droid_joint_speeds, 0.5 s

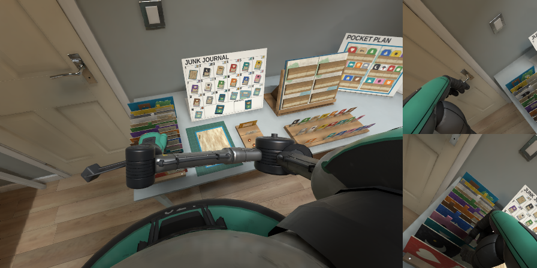R joints 39 11 -78 120 -1 -108 77, 322 78 142, 7 0 -100, 100 0 7, 2, tips 16 33 124, 16 56 125, 6 43 74, -10 40 66, -22 39 59. L joints 104 69 -58 115 86 -102 44, 408 267 507, 0 0 -100, -100 0 0, 96, tips 15 12 123, 21 -106 124, 4 -106 125, -13 -107 122, -28 -104 102. Torso joints 358. Base. Head -14 54. Camera 83 -17 578, 54 -14 -83, -25 -97 1

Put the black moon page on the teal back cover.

[-0.01, -0.01, -0.01, -0.02, -0.01, 0.01, 0.01, 1.00, -0.002, 0.002, 0.001, -0.003, 0.008, 0.003, 0.000, 0.000, 0.002, 0.000, 0.000, 0.001, 0.001, -0.001, 0.001, -0.01, 0.04, 0.01, 0.01, 0.01, 0.01, -0.03, 0.00, 0.000, 0.000, 0.000, 0.000, 0.000, 0.000, 0.000, 0.000, 0.000, 0.000, 0.000, 0.000, 0.000, 0.000, 0.000, 0.000, 0.000, 0.000, 0.000, 0.00, 0.00]
